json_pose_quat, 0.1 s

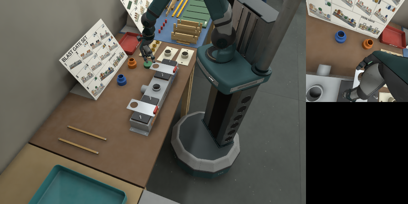R 364 -200 986, -14 54 -83, 28 -79 -55, 43, tips 15 7 124, 15 86 126, 7 44 74. Base. Camera 646 722 1801, -19 -60 -78, -94 35 -4
{"arm": {"position": [0.364, -0.200, 0.986], "rotation": [0.289, -0.944, -0.154, 0.027], "gripper": 0.043, "thumb": [0.015, 0.007, 0.124], "index": [0.015, 0.086, 0.126], "middle": [0.007, 0.044, 0.074]}, "base": [0.000, 0.000, 0.000]}

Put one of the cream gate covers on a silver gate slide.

{"arm": {"position": [0.352, -0.249, 0.986], "rotation": [0.209, -0.945, -0.249, 0.016], "gripper": 0.044, "index": [0.015, 0.087, 0.126], "middle": [0.007, 0.043, 0.074]}}
